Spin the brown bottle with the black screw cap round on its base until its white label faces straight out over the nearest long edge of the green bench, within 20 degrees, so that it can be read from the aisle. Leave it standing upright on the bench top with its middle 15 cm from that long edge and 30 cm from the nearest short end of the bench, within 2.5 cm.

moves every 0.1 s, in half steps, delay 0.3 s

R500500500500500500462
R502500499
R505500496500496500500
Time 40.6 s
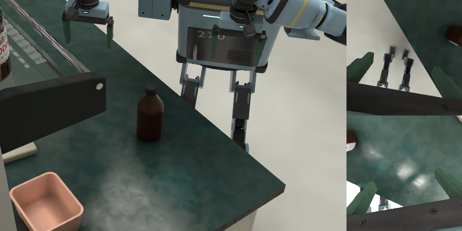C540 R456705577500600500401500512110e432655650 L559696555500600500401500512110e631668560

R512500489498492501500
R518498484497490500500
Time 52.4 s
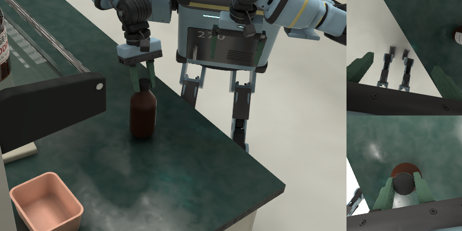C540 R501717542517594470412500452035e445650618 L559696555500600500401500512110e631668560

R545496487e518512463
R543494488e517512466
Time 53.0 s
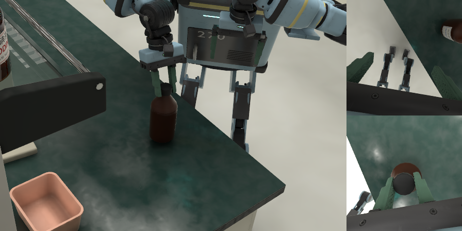C540 R515716538516594470412500452035e450653607 L559696555500600500401500512110e631668560

R525498494e512510479
R518504497e510512483
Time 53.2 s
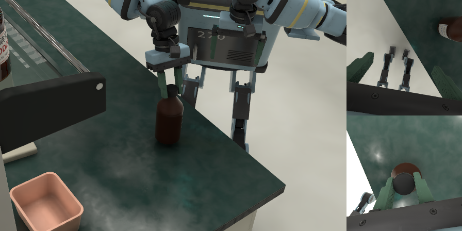C540 R519717537516594470412500452035e452655603 L559696555500600500401500512110e631668560

R513504498e505512486
R507508500
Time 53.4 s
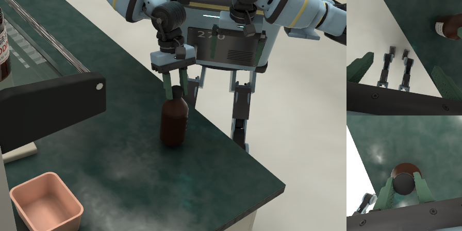C540 R522717536517594470412500452035e453656601 L559696555500600500401500512110e631668560

R503506500
R500506503
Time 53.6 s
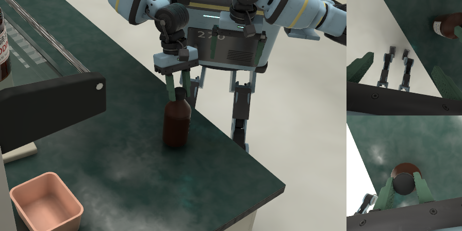C540 R523718536516594470412500452035e454657599 L559696555500600500401500512110e631668560

R500504503
R500504503
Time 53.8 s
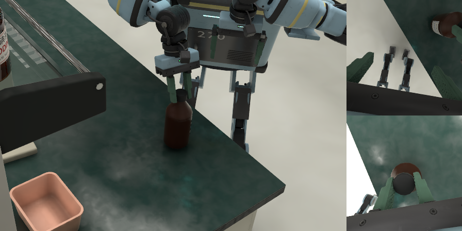C540 R524719535517594470412500452035e454658599 L559696555500600500401500512110e631668560

hold
R500498500
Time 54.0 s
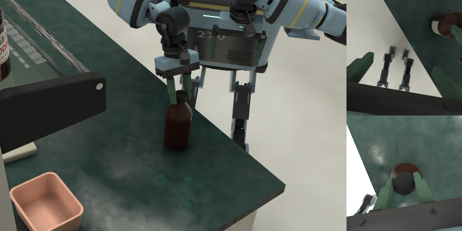C540 R524720536517594470413500452035e454658599 L559696555500600500401500512110e631668560

hold
hold
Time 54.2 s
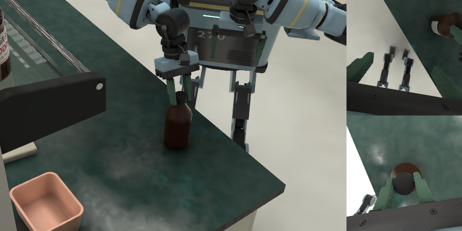C540 R524721536517594470412500452035e454658599 L559696555500600500401500512110e631668560

hold
R500496503
hold
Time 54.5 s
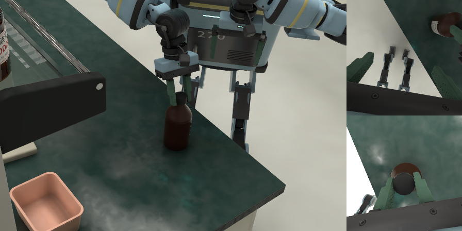C540 R524721536517594470412500452035e454659598 L559696555500600500401500512110e631668560

hold
R500496500
hold
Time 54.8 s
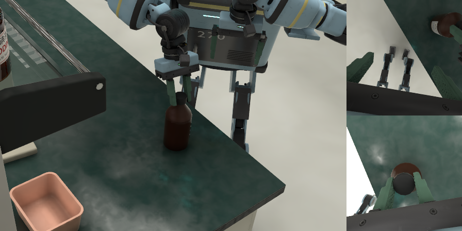C540 R524721536517594470412500452035e454659599 L559696555500600500401500512110e631668560

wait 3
R501498502
hold
R501500502
hold
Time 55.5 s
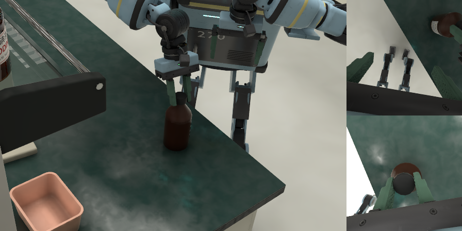C540 R524721536517594470412500452035e454659598 L559696555500600500401500512110e631668560

hold
R500504500500500500540
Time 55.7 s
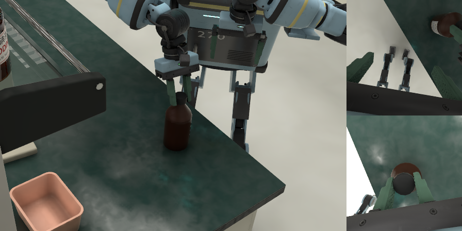C540 R524721536517594470412500452035e454658598 L559696555500600500401500512110e631668560

R500504500500500500540
R500504500500500500540
R500502500500500500540
R500500500500500500540
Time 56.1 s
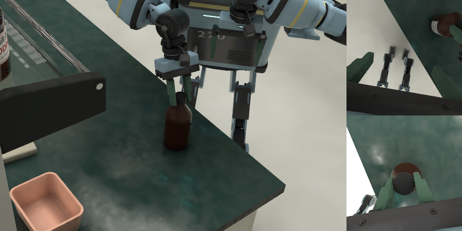C540 R524721536517594470412500452042e454659598 L559696555500600500401500512110e631668560

R500500500500500500532
hold
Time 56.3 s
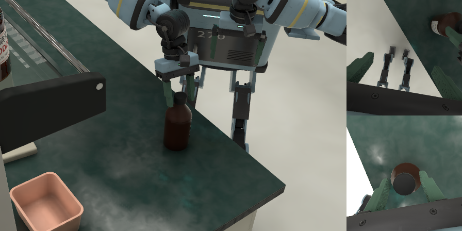C540 R524722536517594470412500452071e454659598 L559696555500600500401500512110e631668560

hold
hold
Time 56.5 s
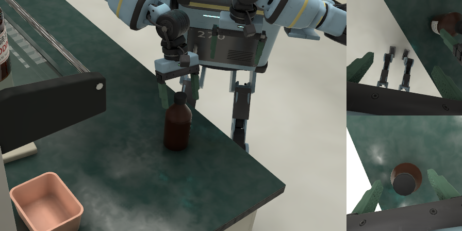C540 R524722536517594470412500452100e454659598 L559696555500600500401500512110e631668560

hold
R500496503
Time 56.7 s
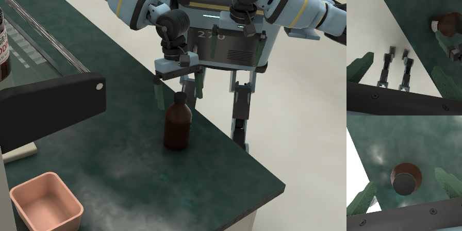C540 R524722536517594470412500452110e454659598 L559696555500600500401500512110e631668560

R500494503
R498488504
R496482505
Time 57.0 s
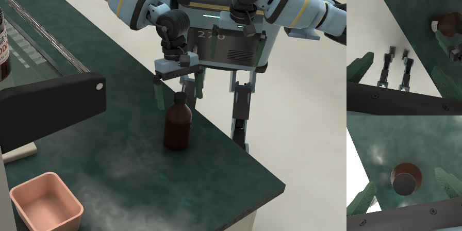C540 R524722536517594470412500452110e454658598 L559696555500600500401500512110e631668560

R495476506
R494472509
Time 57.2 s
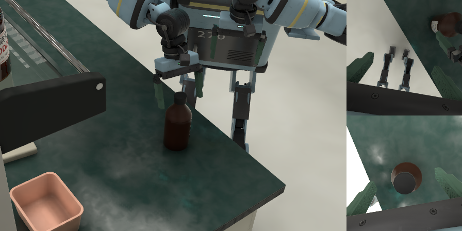C540 R524720536517594470412500452110e453658599 L559696555500600500401500512110e631668560

R491470511
R489470513
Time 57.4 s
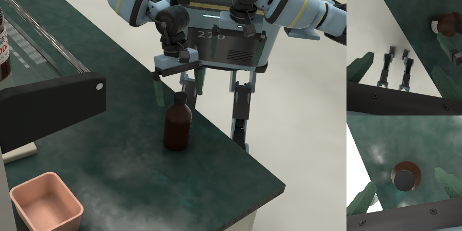C540 R523718537517594470413500452110e453657600 L559696555500600500401500512110e631668560

R487470512
R485472513
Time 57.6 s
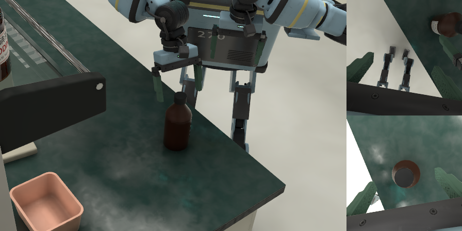C540 R522715538517594470412500452110e452656602 L559696555500600500401500512110e631668560

R483476514
R481478514
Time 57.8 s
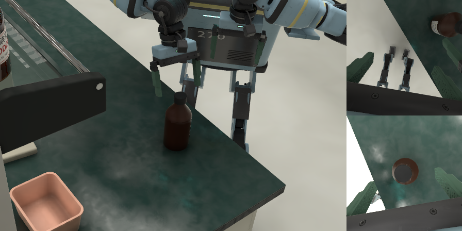C540 R521711539517594470412500452110e451655604 L559696555500600500401500512110e631668560

R476482515
R473484514
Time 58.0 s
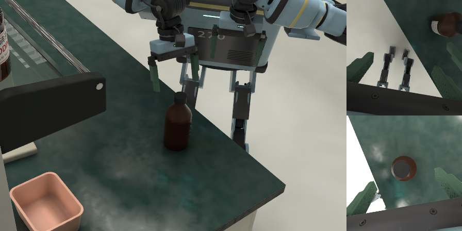C540 R519709541517594470412500452110e450655606 L559696555500600500401500512110e631668560

R470486517e478510521
R467488519e475512523
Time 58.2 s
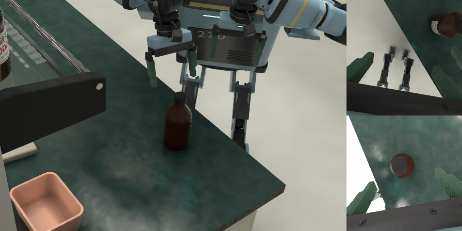C540 R517707543517594470413500452110e448655608 L559696555500600500401500512110e631668560

R464490521e473512527
R460490524
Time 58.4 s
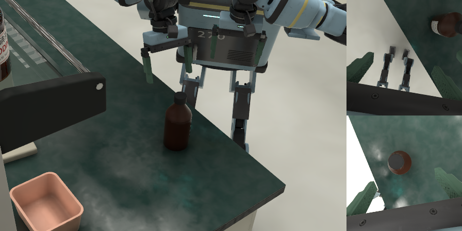C540 R514705544517594470412500452110e445655611 L559696555500600500401500512110e631668560

R454494526
R448496527
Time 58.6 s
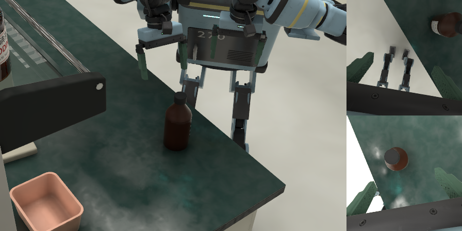C540 R510704546517594470413500452110e442657614 L559696555500600500401500512110e631668560

R442496529
R441496530
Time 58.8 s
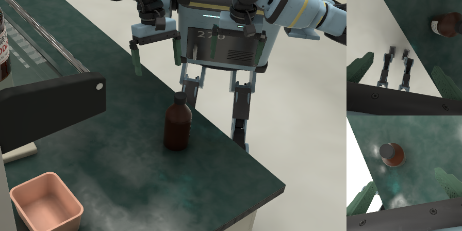C540 R505703549517594470413500452110e439658618 L559696555500600500401500512110e631668560

R443496531
R448498527
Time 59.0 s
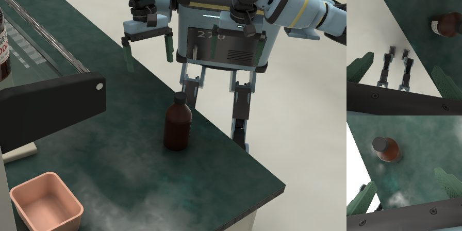C540 R499703552517594470413500452110e435661623 L559696555500600500401500512110e631668560

R455500523
R463500517
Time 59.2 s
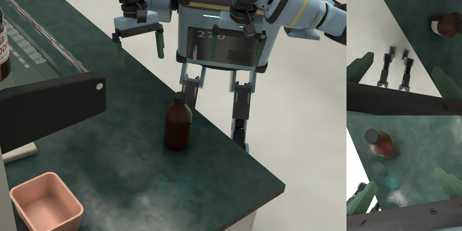C540 R493702556517594470413500452110e431664628 L559696555500600500401500512110e631668560

R475500513
R484502509
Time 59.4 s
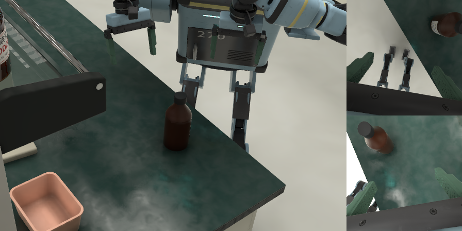C540 R488702558517594470413500452110e429667632 L559696555500600500401500512110e631668560

hold
hold
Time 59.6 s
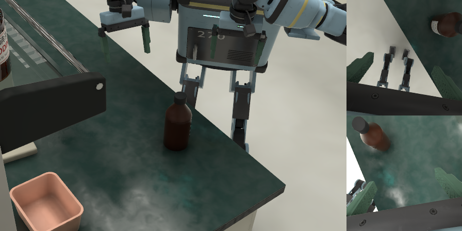C540 R485702560517594470413500452110e427668634 L559696555500600500401500512110e631668560

hold
hold
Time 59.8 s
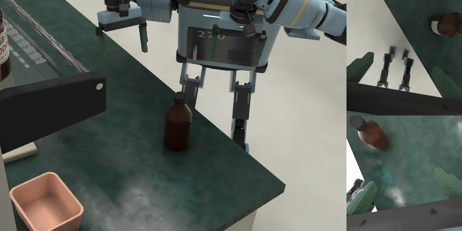C540 R484702560517594470413500452110e427669635 L559696555500600500401500512110e631668560

hold
hold
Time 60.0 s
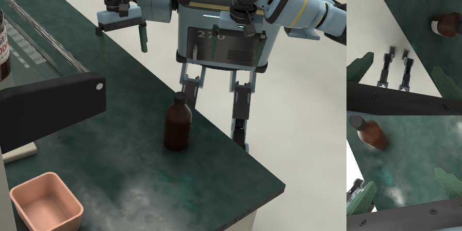C540 R484702560517594470413500452110e427669635 L559696555500600500401500512110e631668560

hold
hold
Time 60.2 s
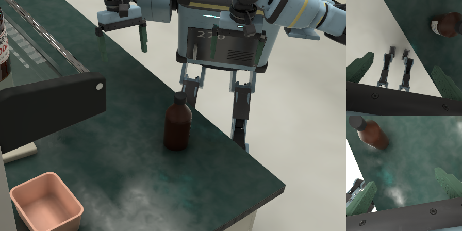C540 R484702560517594470412500452110e427669635 L559696555500600500401500512110e631668560

hold
hold
